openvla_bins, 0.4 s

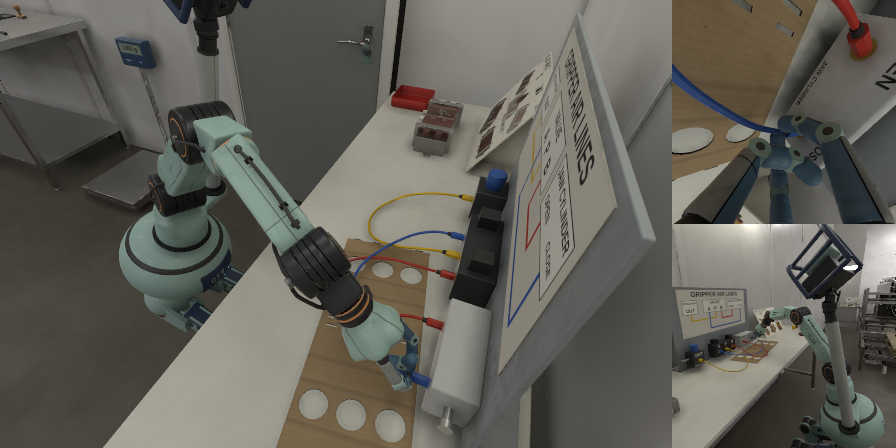R 116 240 563, 57 75 34, 72 -26 -64, 17, tips 0 28 101, 10 -5 143, -9 -4 142. Base. Camera 618, 1 -74 -67

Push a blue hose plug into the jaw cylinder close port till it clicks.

119 127 132 128 128 127 2 128 128 128 128 128 128 128 128 128 128 128 128
